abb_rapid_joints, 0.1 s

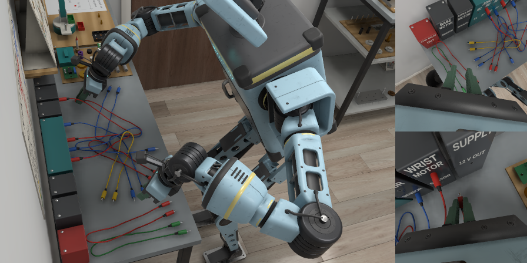R joints 76 44 -59 111 35 -87 67, 561 -248 50, 49 -10 -86, -20 -98 0, 10. L joints 100 75 -68 127 84 -67 10, 470 278 181, 36 -33 -87, -67 -74 0, 23. Torso joints 386. Base. Camera 668 898 1110, -32 -62 -72, -94 33 13
T_ROB_R: MoveAbsJ [76.1,44.4,-58.9,111.1,34.6,-86.8,66.8], vmax, fine, tool0;
T_ROB_R: g_MoveTo 10.5;
T_ROB_L: MoveAbsJ [100.0,74.8,-68.2,127.1,83.6,-67.0,9.6], vmax, fine, tool0;
T_ROB_L: g_MoveTo 22.8;
Set_torso [386.3];
Set_base [0.0,0.0,0.0];

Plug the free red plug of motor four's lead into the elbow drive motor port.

T_ROB_R: MoveAbsJ [78.8,44.4,-57.0,113.1,37.7,-90.9,65.9], vmax, fine, tool0;
T_ROB_R: g_MoveTo 0.0;
T_ROB_L: MoveAbsJ [99.8,74.7,-68.3,127.0,83.5,-66.9,9.5], vmax, fine, tool0;
Set_torso [387.4];
Set_base [0.1,0.0,0.0];
